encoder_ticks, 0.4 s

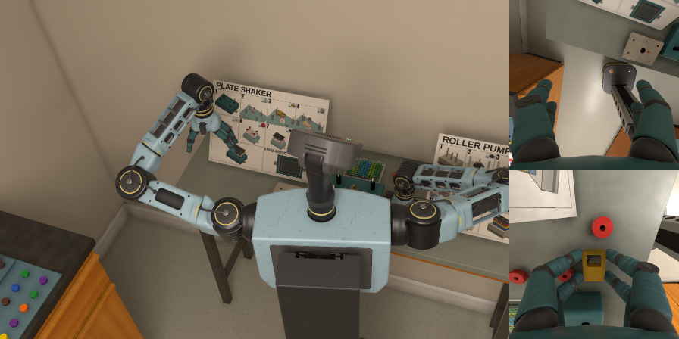R joints 80 63 -109 125 -110 67 81, 357 -210 25, 1 5 -100, -97 26 0, 27, tips 19 -22 131, 19 22 131, -19 22 131, -19 -22 131. L joints 110 77 -79 113 -73 116 -50, 379 346 345, 0 0 -100, 0 -100 0, 112, tips 19 66 131, 19 -66 131, -19 -66 131, -19 66 131. Torso joints 780. Base. Camera -830 -96 1638, 64 17 -75, 12 -98 -12
2959,2765,806,3467,796,2814,2967,27,19,-22,131,19,22,131,-19,22,131,-19,-22,131,3298,2928,1144,3330,1215,3362,1473,112,19,66,131,19,-66,131,-19,-66,131,-19,66,131,780,0,0,2048

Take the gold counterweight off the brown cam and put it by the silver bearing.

2959,2764,805,3466,795,2814,2967,44,19,-31,131,19,31,131,-19,31,131,-19,-31,131,3298,2928,1144,3329,1215,3362,1473,112,19,66,131,19,-66,131,-19,-66,131,-19,66,131,780,0,0,2048
